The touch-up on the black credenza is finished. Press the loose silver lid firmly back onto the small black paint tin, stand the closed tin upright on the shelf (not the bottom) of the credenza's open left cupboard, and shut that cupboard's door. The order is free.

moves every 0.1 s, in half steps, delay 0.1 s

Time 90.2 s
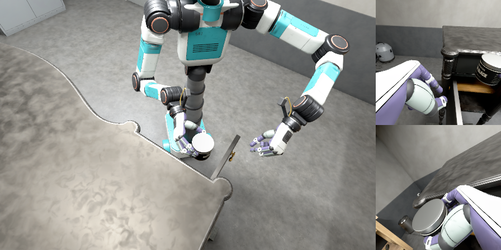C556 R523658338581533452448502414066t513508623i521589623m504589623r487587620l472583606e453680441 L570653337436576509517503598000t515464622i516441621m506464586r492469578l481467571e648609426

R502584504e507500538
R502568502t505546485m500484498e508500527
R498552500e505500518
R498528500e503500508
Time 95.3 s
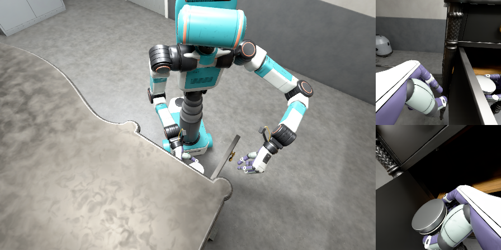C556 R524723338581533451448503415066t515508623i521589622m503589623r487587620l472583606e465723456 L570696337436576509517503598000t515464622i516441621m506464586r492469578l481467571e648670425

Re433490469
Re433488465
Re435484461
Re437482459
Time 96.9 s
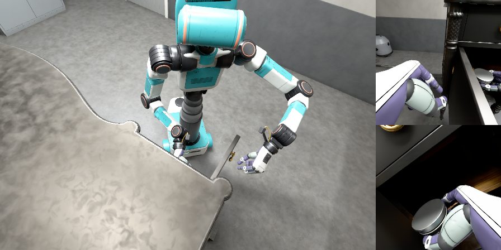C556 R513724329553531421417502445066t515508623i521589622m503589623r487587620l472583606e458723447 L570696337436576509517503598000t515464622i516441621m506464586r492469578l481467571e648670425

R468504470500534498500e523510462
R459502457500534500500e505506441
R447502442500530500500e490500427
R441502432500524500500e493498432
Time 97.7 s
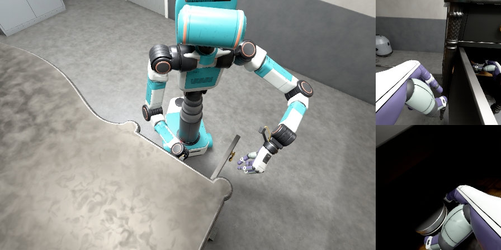C556 R491727304519531407402503481066t513508623i521589623m504589623r487587620l472583606e462724425 L570696337436576509517503598000t515464622i516441621m506464586r492469578l481467571e648670426

R476506470
R484502479
R493502490
Rt505545485
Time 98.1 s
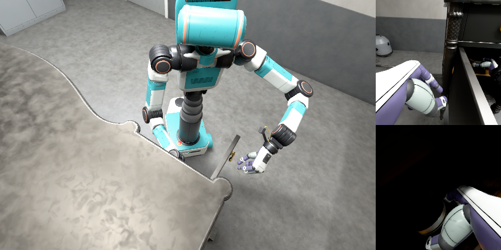C556 R486728297518531407402503482066t513508623i521589623m504589623r487587620l472583606e463724420 L570696337436576509517503598000t515464622i516441621m506464586r492469578l481467571e648670425

R500496502
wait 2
R500498500
hold
R500500500
R500504502
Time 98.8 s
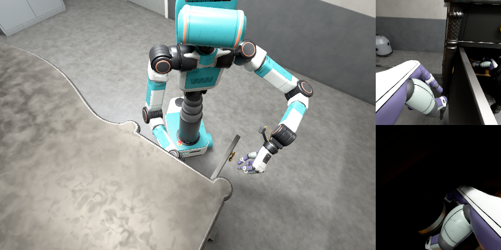C556 R486728297518531407402503482066t514508623i521589622m504589623r487587620l472583606e463724420 L570696337436576509517503598000t515464622i516441621m506464586r492469578l481467571e648670425

R500508502
R500508500
R500498500
hold
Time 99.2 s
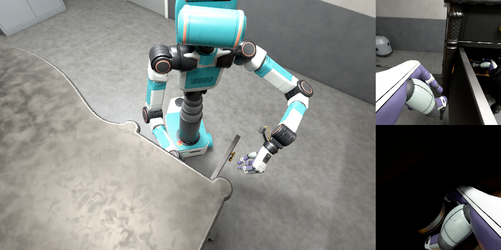C556 R486729297518530407402503482066t516508623i521589623m504589623r488587620l472583606e463724420 L570696337436576509517503598000t515464622i516441621m506464586r492469578l481467571e648670425

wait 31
Rt501543488i499473499m500485499
Rt500520497i500488501m500493500r500497500
Rt501500500i500501500m500501500r500501500
R500500500t500499500l500501500
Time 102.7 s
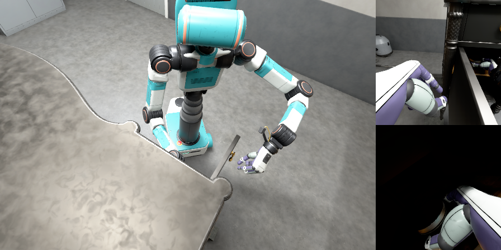C556 R487729297518531407402503482067t515508623i521590622m504589623r487587620l472583606e463724420 L570696337436576509517503598000t515464622i516441621m506464586r492469578l481467571e648670425

Rm500501500r500501500
Rt500501500i500501500m500501500r500501500l500502499
Rt501500500i500502500m500502500r500502500l500503499
Rt501495499i500505499m500505500r500506500l500506498
Rt501491499i500505499m500508500r500509500l500510496
Rt500490499i500507498m500511500r500511500l500511496
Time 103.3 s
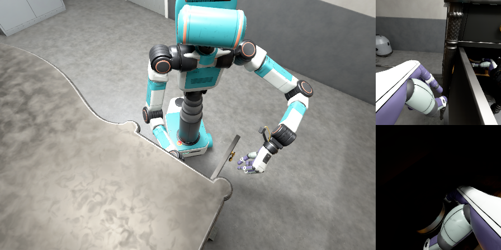C556 R487729297518531407402503482076t516503623i521594622m504594623r487592620l472588605e463724420 L570696337436576509517503598000t515464622i516441621m506464586r492469578l481467571e648670425

Rt499491500i500507498m500510500r500511500l500510495
Rt499492500i500507498r500506500l500508496
hold
Rr500502500
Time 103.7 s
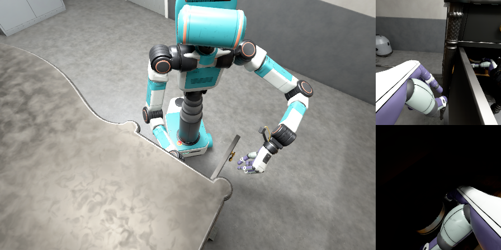C556 R487729297518531407402503482093t515491622i521603619m504604623r487603620l472600599e463724420 L570696337436576509517503598000t515464622i516441621m506464586r492469578l481467571e648670425

hold
hold
hold
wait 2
R499498510
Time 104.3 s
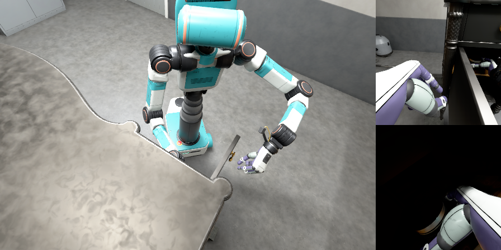C556 R487729297518531407402503482093t515490622i521604619m504605623r487605620l472601599e463724420 L570696337436576509517503598000t515464622i516441621m506464586r492469578l481467571e648670425

R496496524
R491494541
R488494555
R497492570e483500562
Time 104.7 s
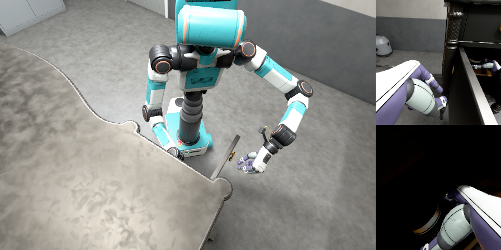C556 R486728302518531407402503482093t515490622i521604619m504605623r487605620l472601599e462724425 L570696337436576509517503598000t515464622i516441621m506464586r492469578l481467571e648670425

R511490585e485498571
R527488592500498500500e496498575
R543484593502496500500e504498572
R547486585504490502500
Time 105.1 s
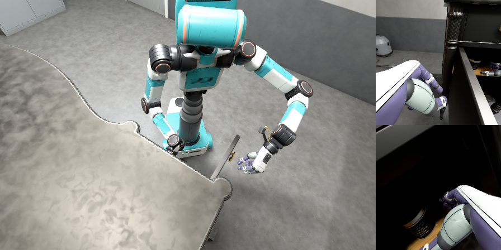C556 R488726320519531407402503481093t515490622i521604619m504605623r487605620l472601599e459724440 L570696337436576509517503598000t515464622i516441621m506464586r492469578l481467571e648670425

R544494575506486504500
R535496559506484502500
R524496546506486502500
R514498529
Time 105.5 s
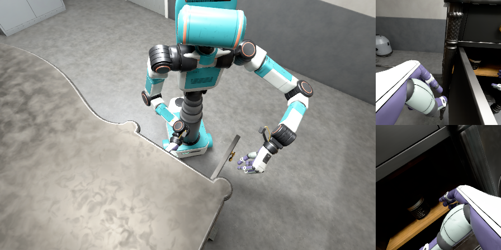C556 R497725337527536411404503472093t515490622i521604619m504605623r487605620l472601599e458722453 L570696337436576509517503598000t515464622i516441621m506464586r492469578l481467571e648670425

R505498512500498500500
Re492498497
R500500498
hold
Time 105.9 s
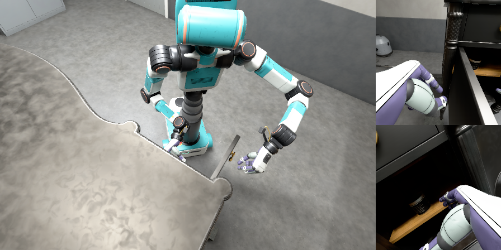C556 R499724341530537412405503469093t515490622i521604619m504605623r487605620l472601599e456721455 L570696337436576509517503598000t515464622i516441621m506464586r492469578l481467571e648670425

hold
hold
hold
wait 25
R494508523504492502500 L487502509
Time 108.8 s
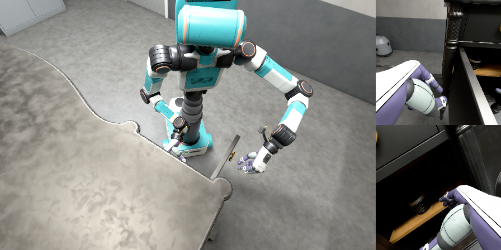C556 R499724341530537412405503469093t515490622i521604619m504605623r487605620l472601599e456721455 L570696337436576509517503598000t515464622i516441621m506464586r492469578l481467571e648670425

R490518547508486505500 L471506520500498502500
R483528566511482507500 L458506527
R482534574513480507500e420446552 L454506530500498502500
R472538580515478507500e408432549 L444506534500494502500
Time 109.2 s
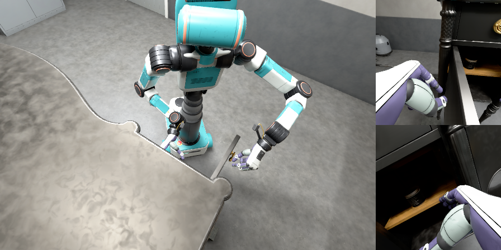C556 R497730353538544419409501459093t515490622i521604619m504605623r487605620l472601599e447715463 L564697341435576508516503599000t515464622i516441621m506464586r492469578l481467571e648671426

R462542585517476509500e405418547 L437504539500488500500
R455540586517476511500e409408541 L425502540500484500500
R448538584515478511500e416402531 L416500535500482500500t501501500
R444536579515480513500e423400522 L410500527500480500500
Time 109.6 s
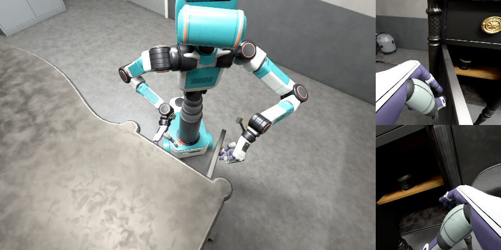C556 R488739372547556432418501443093t515490622i521604619m504605623r487605620l472601599e427698473 L549698349435576502506503600000t515463622i516441621m506464586r492469578l481467571e646675425

R441532573515482513500e435404513 L405498519500478500500
R443528565513484511500e448414506 L404498509500476500500
R448526552509486509500e460428501 L404498501500476500500
R461520539507490508500e474448500 L407500491500474500500
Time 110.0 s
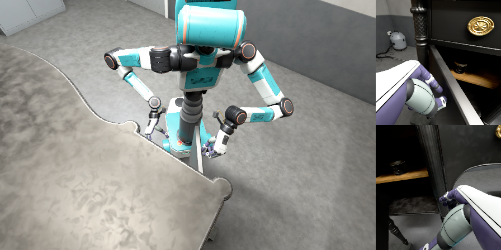C556 R475747389551567446426501432093t515490622i521604619m504605623r487605620l472601599e412676476 L528698351435575491489503599000t515464622i516441621m506464586r492469578l481467571e631689414

R472514528506494506500e486468499 L414502483500470500500e393528438
R485506515e492484499 L428502480500474500500t502486495i501504499m500500499r500500498l501500499e435462415
Re498496498 L444500476500478500500t504471485i504521492m500502496r500501496l501501496e464412402
R500500500500500500500 L454500473500480500500t507460473i507534482l502501496e459414417
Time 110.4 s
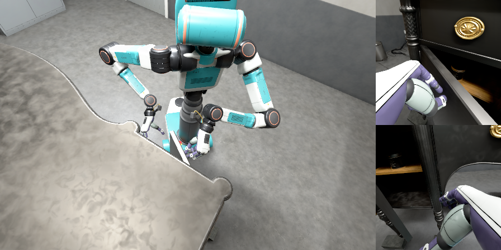C556 R470750394551570450429501429093t515490622i521604619m504605623r487605620l472601599e408668476 L511698347438575478469503595000t516459620i517442621m506464586r492469577l482467570e611691398

L450498472500480500500t505468477m500502496r500501496l502501496e441438436
L445500464500478498500t504470479m501502496r500501496l502500496e424458448
L447500460500478500500m501502496r500501496l501501496e421472460
L455500461500480500500i506531483m501502496r500501496l501501496e430482473
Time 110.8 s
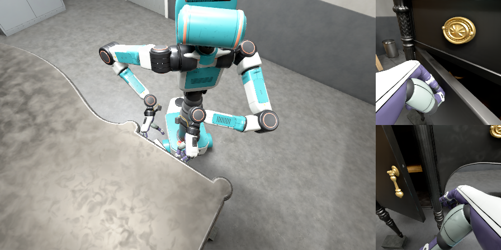C556 R470750394551570450429501429093t515490622i521604619m504605623r487605620l472601599e408668476 L499699339443575468454503589000t518453618i517445620m506464583r492470573l483469564e598677383

L465498469500484500500m500502496r500501496l501501496e444480480
L476498474500486500500r500501496l501500496e458470481
L482500479500490500500t504472480i506531483m500502496r500501496e471470484
L487498487500494500500t504473482i506530484m501501496r500501496l500500498e477476488
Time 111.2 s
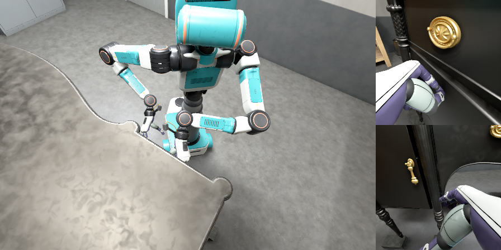C556 R470750394551570450429501429093t515490622i521604619m504605623r487605620l472601599e408668476 L492699332447575461444503583000t517453618i517445621m506464582r492471569l484470559e586672377

L492500495500496500500t503474483i505529485m501501496r500500496l500500498e485486493
Lt497511504i499496501m500499505r499497511l499498512
L500498500r499496508l499498513
Lm500500505r499497510
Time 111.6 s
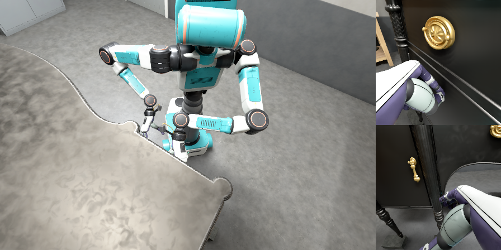C556 R470750394551570450429501429093t515490622i521604619m504605623r487605620l472601599e408668476 L491699330448575460442503581000t517456619i517444621m506464583r492471571l483469563e582668375

Lm500500502
Lt500502501m500500501
R500500500
hold
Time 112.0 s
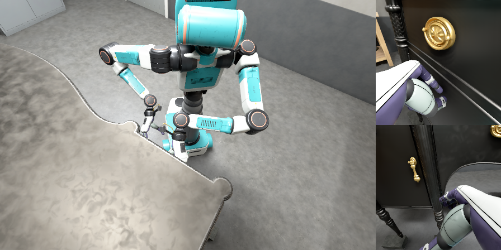C556 R470750394551570450429501429093t515490622i521604619m504605623r487605620l472601599e408668475 L491699330448575460442503581000t515464622i516442621m506464586r491468578l482468570e583668375

R498500504 Li500499500
R500500502
L500500500
L500498500
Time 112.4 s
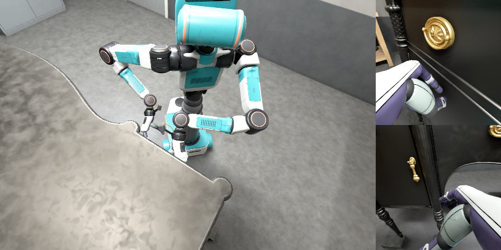C556 R470750395551570450429501429093t515490622i521604619m504605623r487605620l472601599e408668476 L491699331448575460442503581000t515464622i516441621m506464587r491468578l482468570e582668376

hold
L510494505500502500500t500508500i499492502
L525486516500508500500t500512500i499488502e538470495
L540476527500514500500t500514500i499486501e560456495
